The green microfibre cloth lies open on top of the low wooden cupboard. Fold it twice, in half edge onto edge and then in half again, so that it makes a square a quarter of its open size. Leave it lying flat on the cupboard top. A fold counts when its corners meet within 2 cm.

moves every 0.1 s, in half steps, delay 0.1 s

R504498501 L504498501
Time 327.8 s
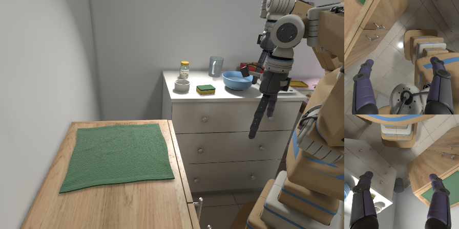C529 R582561443500600500439500421126t500426646i500574647e632516472 L564574382500600500561500580126t500575646i500426647e575512324

R504492501 L504492501
R504480501e498484498 L504478501e522476500
R504464499e501466496 L504464501e535454497
R506450499500500502500e501458496 L504450499e535446499
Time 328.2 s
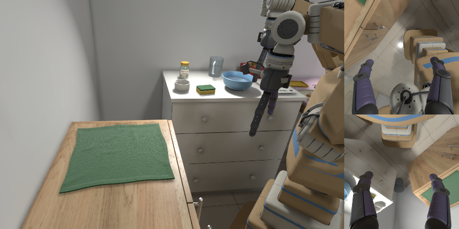C529 R582558443501600500439500421126t500426646i500574647e632515472 L564571382500600500561500580126t500575646i500426647e578510325

R504444501e502460498 L502444498e536446504
R502448500e502460498 L502448500e526450504
R502456500e503458494 L504454503e512454502
R502462500e503460494 L502460500e500458500
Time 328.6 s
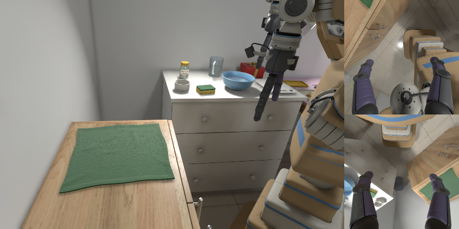C529 R582547443500600500439500421126t500426646i500574647e633505472 L564560382500600500561500580126t500575646i500426647e585498325

R504460501e505458495 L502460500e498458502
R504466503e503458494 L502466500e490460498
R502482502500500500500e501470494 L502480502e486472498
Re498490498
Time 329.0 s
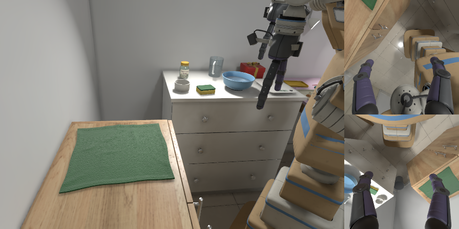C529 R582540443500600500439500421126t500426646i500574647e634496471 L564553382500600500561500580126t500575646i500426647e585489325

L504498501
hold
hold
hold
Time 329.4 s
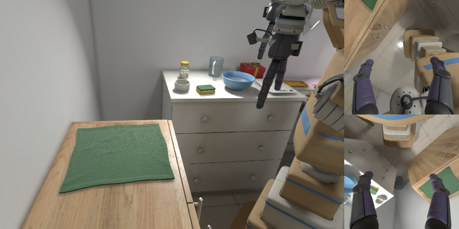C529 R582540443500600500439500421126t500426646i500574647e635494470 L564553382500600500561500579126t500575646i500426647e584488325

L502496500
L498494500504494501500
L492492501510486502500
L484488499514478500500e501512478
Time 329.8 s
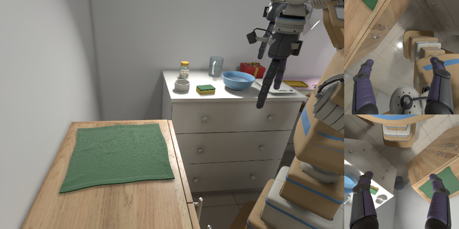C529 R582540443500600500439500421126t500426646i500574647e635494470 L563553382500600501559499581126t500575646i500426647e584488324

L476486496518470499500e504516472
L470482495524462500500e502524464
L463480492529456498500e501534458
L455480489533450495500e500542451
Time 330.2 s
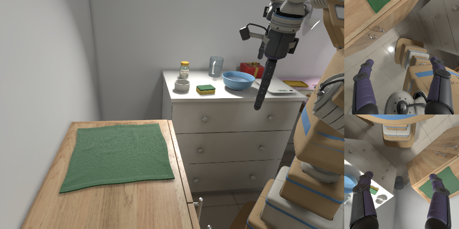C529 R582540443500600500439500421126t500426646i500574647e635494470 L557550382499598518536483592126t500575646i500426647e584492318

L450482484536446492500e496548451
L445484479539440486500e492556448
L441490476540436480500e488564449
L435498475543434472500e484572451
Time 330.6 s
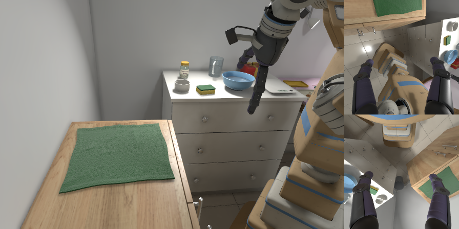C529 R582540443500600500439500421126t500426646i500574647e635494470 L544546379494590544493456589126t500575646i500426647e583503306

L433508475542434466500e477576456
L431520477541434460500e468584462
L430532485537438455500e460584473
L430544495534442449500e454584483
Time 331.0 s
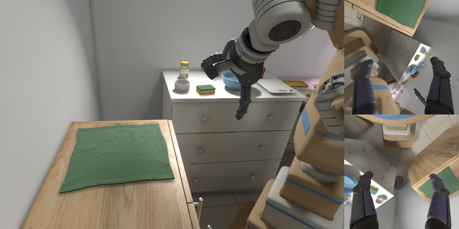C529 R582540443500600500439500421126t500426646i500574647e635494470 L531548374491576564447441562126t500575646i500426647e578520297

L434556508529446444500e446578495
L440564521524450441500e440574507
L446570534516454440500e435566516
L455572543507460440500e431554527
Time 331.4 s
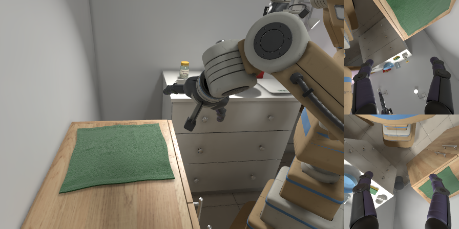C529 R582540443500600500439500421126t500426646i500574647e635494470 L514562377492562578406469516126t500575646i500426647e567538295

L459572552501462443500e429542539
L465572557492464448500e430528546
L471566554485466453500e435512550
R506498501 L474562549478464458500e441504555
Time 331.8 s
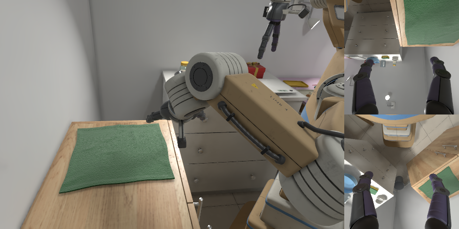C529 R582540443500600500439500421126t500426646i500574647e635494470 L505579388498566575401510489126t500575646i500426647e552547303

L504496501500500500500e498500502
hold
hold
L502496500
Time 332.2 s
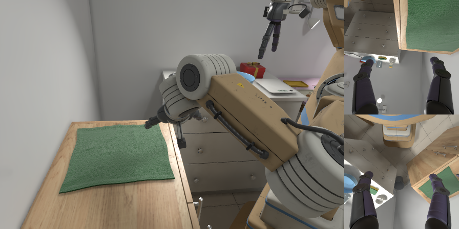C529 R582540443500600500439500421126t500426646i500574647e635494470 L505581389499567574402514485126t500575646i500426647e548547306

hold
Lt500499500i500501500
R504496501 L492500497500492502500t500488500i500512500
R504494503500500502500 L473510492498478502500
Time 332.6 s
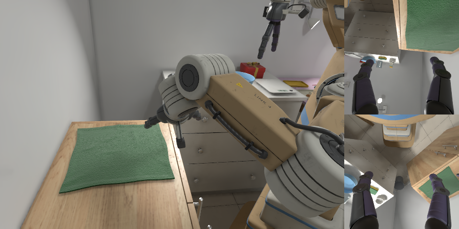C529 R582540443500600500439500421126t500426646i500574647e635494470 L504581389498567574402514485126t500573646i500427647e548547306

R503492507498502502500e493508509 L457518489496468499500t500489500i500511500
R504486511495502503500e492508515 L447520488496464499500t500493500i500511500
R504482515495504503500 L447520488494462501500t500494500i500511500
R504480515495504503500 L449520488494462501500t500495500i500511500
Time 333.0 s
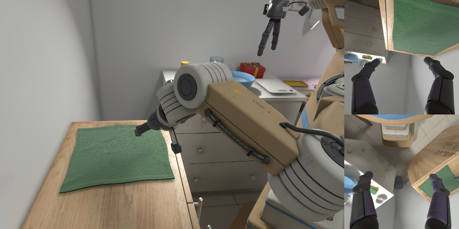C529 R582538445498600498438497421126t500426646i500574647e635494472 L493585387481569570409514462099t500559647i500443647e549548305

R503480517495504505500 L447520488496462501500t500494500i500511500
R503480517495504505500 L447518488496462501500t500493500i500511500
R504482515495504503500 L447520488494462501500t500492500i500511500
R504484515495502503500 L445520489494460501500t500492500i500511500
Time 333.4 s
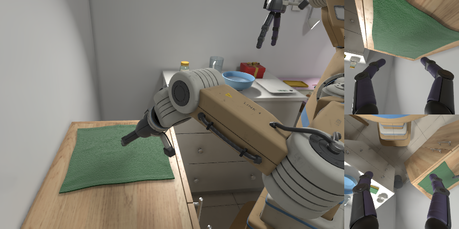C529 R582534448495600494436492424126t500426646i500574647e636493476 L481591383463572559423512437078t500551647i500456647e547548307

R504486513495502503500 L447520490494462501500t500492500i500512500
R505490509 L447520490496462501500t500492500i500512500
R505494505 L447520488496462501500t500493500i500505500
L447520488494462501500t500489500i500505500
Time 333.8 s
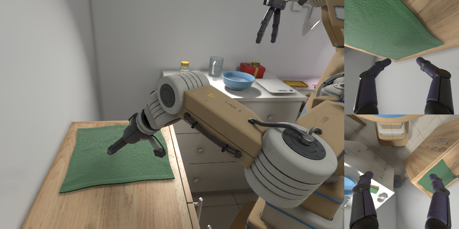C529 R582531450494599492435489425126t500426646i500574647e637493478 L468596381448574543444509418055t500541647i500470647e542550311

L447520490494462501500t500488500
L445520489494462501500t500497499i500508498
L447520490494462501500t500490497i500518495
L447520492494462501500t500497500i500499500
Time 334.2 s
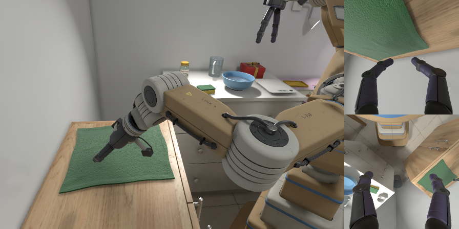C529 R582531451494599492435490425126t500426646i500574647e637493478 L455601377439575525469506405039t500531646i500476646e536552320

L447520492494462501500
L445520489494462501500i500491502
L447518490496464501500
L451516492495466503500
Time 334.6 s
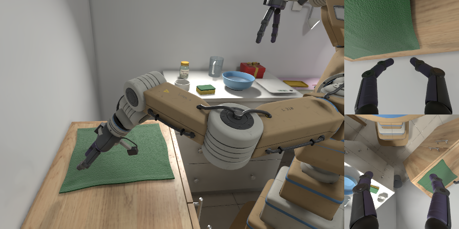C529 R582531451494599492435490425126t500426646i500574647e637492478 L442607375435576504497502400037t500528646i500474646e529553334

L468510495495476503500
L490500498498490502500
hold
L504496499
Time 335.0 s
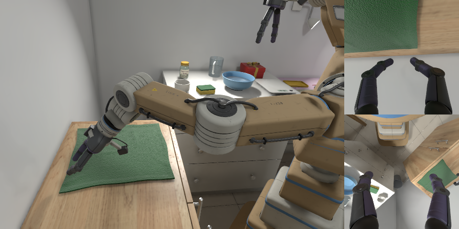C529 R582531451494599492435490425126t500426646i500574647e637492478 L436609373435576493511500401038t500528646i500473646e525554344

hold
hold
hold
R508498501 L506492501
hold
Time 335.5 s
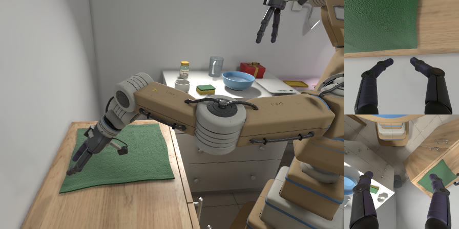C529 R582531451494599492435490425126t500426646i500574647e637492478 L436609373435575493511500401038t500528646i500473646e525554344

L506494501
R504498501
hold
hold
L497506495
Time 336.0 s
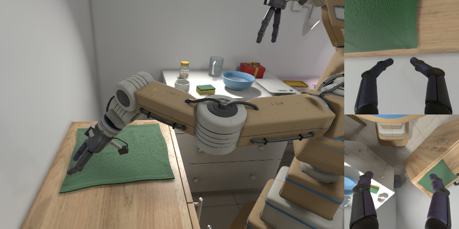C529 R582531451494599492435490425126t500426646i500574647e638492478 L436609373435575493511500401038t500528646i500473646e525554344

L490520488500502500500
L486528486
L486530486500504500500
L491530491
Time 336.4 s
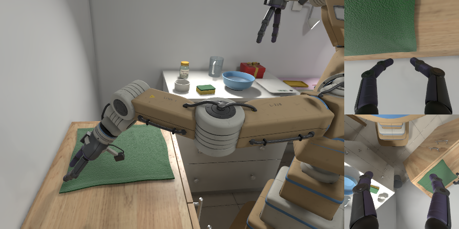C529 R582531451494599492435490425126t500426646i500574647e638492478 L433614371435576494509500400038t500528646i500473646e525556345

L497526493
L502520498
L504512501
L504506501
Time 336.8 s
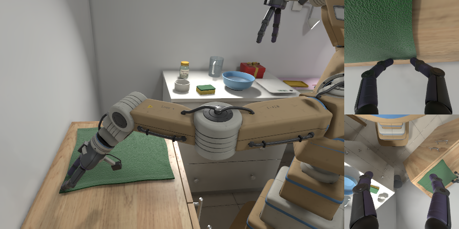C529 R582531451494599492435490425126t500426646i500574647e638492478 L432620370435576495508500400038t500528646i500473646e525559346

hold
hold
Lt500494500i500504500
hold
Lt500494500i500505500
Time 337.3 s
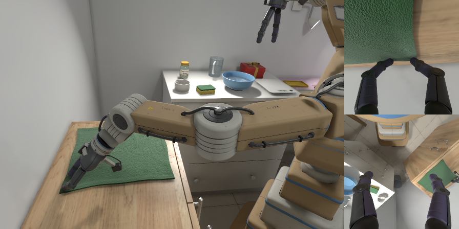C529 R582531451494599492435490425126t500426646i500574647e638492478 L432621370435576495508500400036t500527646i500474646e525559346

Lt500494500i500505500
Lt500494500i500505500
Lt500494500i500505500
Lt500494500i500505500
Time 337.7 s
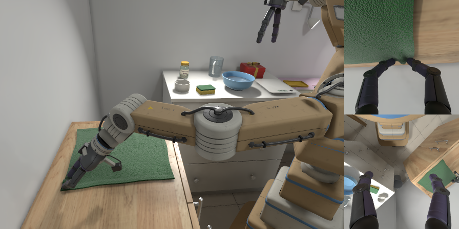C529 R582531451494599492435490425126t500426646i500574647e638492478 L432621370435576495508500400024t500519646i500478647e525559346

Lt500494500i500505500
Lt500494500i500505500
Lt500494500i500505500
Lt500494500i500505500
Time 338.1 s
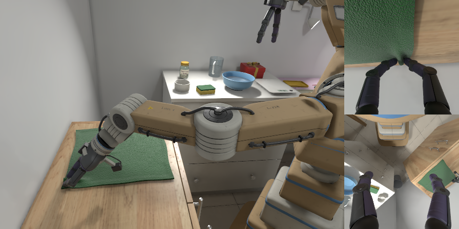C529 R582531451494599492435490425126t500426646i500574647e638492478 L432621370435575495508500400013t500512646i500483647e525559346

Lt500494500i500506500
Lt500493499i500507499
Lt500493499i500508499
Lt500495498i500507497
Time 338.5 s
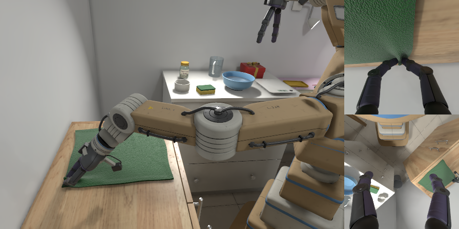C529 R582531451494599492435490425126t500426646i500574647e638492478 L432621370435575495508500400006t500507647i500485648e525559346

Lt500486493i500522490
Lt500477486i500535480
Lt500473483i500540475
hold
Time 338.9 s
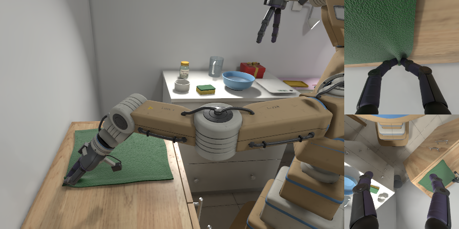C529 R582531451494599492435490425126t500426646i500574647e638492478 L432621370435575495508500400002t500504646i500486647e525559346

Li500539476
Lt500475484
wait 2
L510480500500498498500
L516458501501498494500
L524438504502498488500
L532426505501496484500
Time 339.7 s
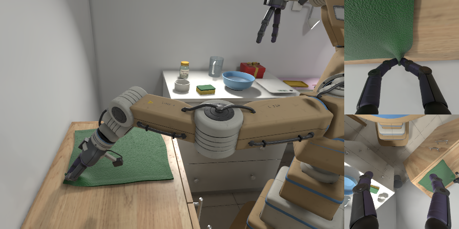C529 R582531451494599492435490425126t500426646i500574647e638492478 L434616370437577495509501400001t500504646i500486647e525557345

L541424507501494482500
L549428508501494480500
L547448508503496482500
L545468507502496486500
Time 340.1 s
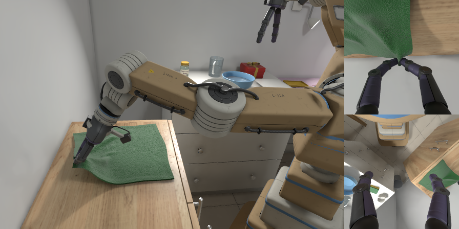C529 R582531451494599492435490425126t500426646i500574647e638492478 L442601371448585494513501401001t500504646i500486647e524548349

L541476509502496488500e502466512
L543478509502496488500e505444507
L560486507501496484500e511442496
L580500507501494480500e512452486
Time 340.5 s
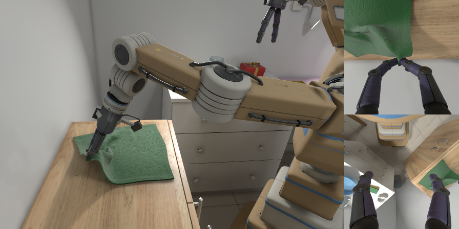C529 R582531451494599492435490425126t500426646i500574647e638492478 L451597374456589494515501401001t500504646i500486647e525540349

L586516508501494480500e511468482
L584528509503496482500e507484481
L577534510503496484500e507492481
R504498501 L571536509502496486500e504496486
